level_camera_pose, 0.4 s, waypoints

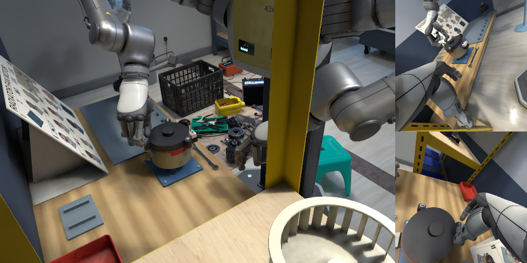R -165 443 628, -1 100 0, -14 0 -99, 7, tips 17 34 122, 18 68 124, 7 47 80, -11 43 71. L 124 485 556, 0 100 0, 98 0 -21, 104, tips 9 10 133, 26 -112 134, 7 -112 135, -11 -43 71. Base. Camera 553, -5 56 82, 100 8 0
R459611407499600500486500401007t500500500i500500500m500500500r500500500 L531621389500600500598500479104t500500500i500500500m500500500r500500500 B500500500

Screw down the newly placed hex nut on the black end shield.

R459611407500600500498500400007r500501500 L531621389500600500598500479103t500500501m500499500
